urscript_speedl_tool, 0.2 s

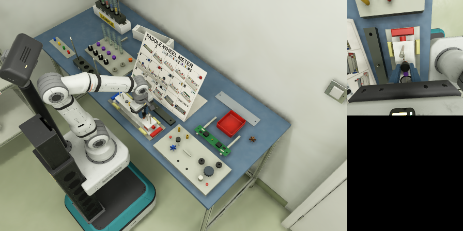R -150 1297 890, 0 100 0, -72 0 -69, 24. Base. Camera 1356, 0 83 56, 100 0 0

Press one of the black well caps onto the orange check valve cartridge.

speedl(in_tool([0.000, 0.000, 0.006, 0.00, 0.00, 0.00]), a=5)
rq_move(219)
set_base([0.000, 0.000, 0.00])
